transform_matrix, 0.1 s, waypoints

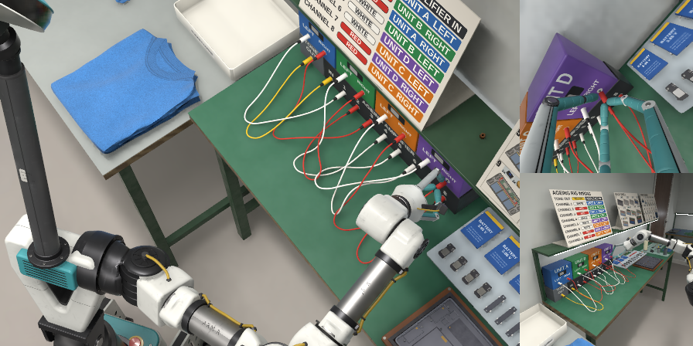R 522 -751 122, 67 -28 -69, -64 25 -73, 13, tips 0 -25 199, 6 4 197, -7 -1 196. Base. Camera -341 -785 1829, 41 22 -89, 33 -94 -9
matrix: -0.376 -0.640 0.670 0.522 -0.926 0.248 -0.284 -0.751 0.016 -0.727 -0.686 0.122; gripper: 0.013; thumb: 0.000 -0.025 0.199; index: 0.006 0.004 0.197; middle: -0.007 -0.001 0.196
base: 0.000 0.000 0.000

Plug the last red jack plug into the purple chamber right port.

matrix: -0.380 -0.650 0.659 0.527 -0.925 0.255 -0.282 -0.755 0.015 -0.716 -0.698 0.123; gripper: 0.017; index: -0.009 -0.001 0.191; middle: 0.010 -0.003 0.190
